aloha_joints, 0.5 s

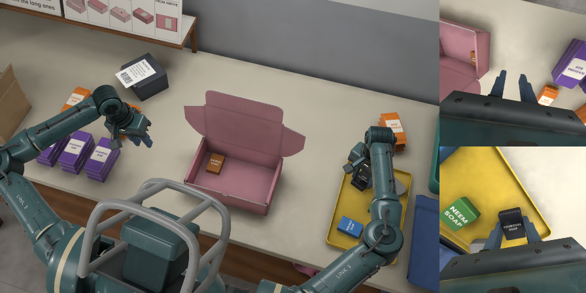R joints 88 38 -92 50 91 -87 39, 603 -362 20, 0 0 -100, 45 89 0, 41. L joints 103 64 -88 107 104 -86 45, 454 257 149, 14 -24 -96, 2 97 -24, 28. Torso joints 257. Base. Camera -224 -235 1305, 52 20 -83, 32 -95 -3
[1.803, 1.111, -1.543, 1.866, 1.817, -1.495, 0.778, 0.26, 1.542, 0.665, -1.601, 0.875, 1.582, -1.522, 0.674, 0.37, 0.257, 0.000, 0.000, 0.000]

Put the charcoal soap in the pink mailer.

[1.806, 1.110, -1.541, 1.863, 1.820, -1.500, 0.778, 0.26, 1.692, 0.748, -1.585, 1.252, 1.636, -1.663, 0.953, 0.33, 0.254, 0.000, 0.000, 0.000]
